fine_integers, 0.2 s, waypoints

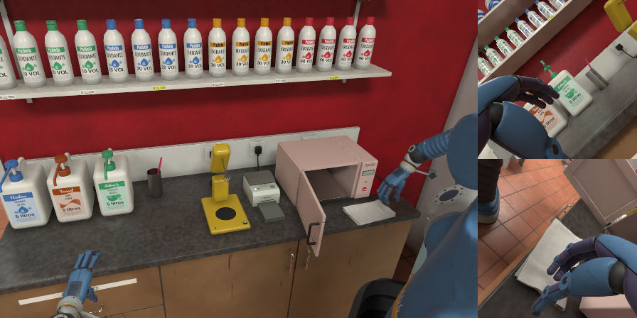R 165 -852 920, -5 -6 -100, 67 74 -7, 41, tips 15 13 145, 22 69 142, 6 69 142, -11 70 138. L 938 119 926, 42 -64 -65, -35 54 -76, 116, tips 15 27 139, 23 -111 142, 6 -111 142, -10 -112 137. Camera 176 569 1821, 42 -76 -50, -87 -49 3
16515,-85238,91981,-11133,-29092,1087,4106,1489,1333,14459,2249,6935,14201,582,6942,14197,-1069,6970,13757,93777,11911,92585,-7521,25423,-11776,11620,1518,2684,13881,2303,-11088,14217,602,-11090,14208,-1048,-11159,13743

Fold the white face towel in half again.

18447,-83025,93938,-11464,-29078,476,4119,1488,1249,14451,2326,6889,14188,578,6961,14198,-1066,6955,13766,93816,11838,92605,-7553,25445,-11793,11620,1519,2680,13883,2303,-11090,14217,603,-11087,14208,-1047,-11157,13744
